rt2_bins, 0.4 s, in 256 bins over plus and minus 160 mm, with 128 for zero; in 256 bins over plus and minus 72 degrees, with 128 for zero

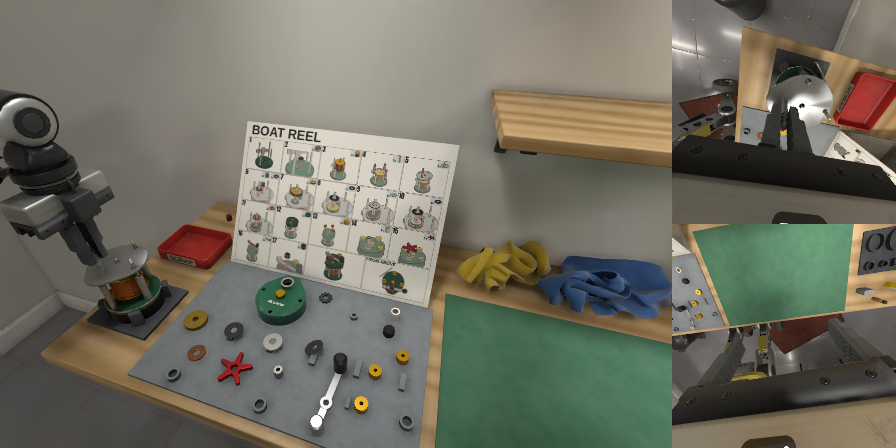R 370 -330 362, 0 0 -100, 0 -100 0, 110. L 416 474 149, 0 0 -100, 100 -7 0, 9. Base. Head 13 36. Camera 126 20 481, 79 18 -58, 23 -97 0

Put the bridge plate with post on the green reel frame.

0 128 128 128 128 128 128 0 128 128 121 128 128 128 255 128 128 128 128 128
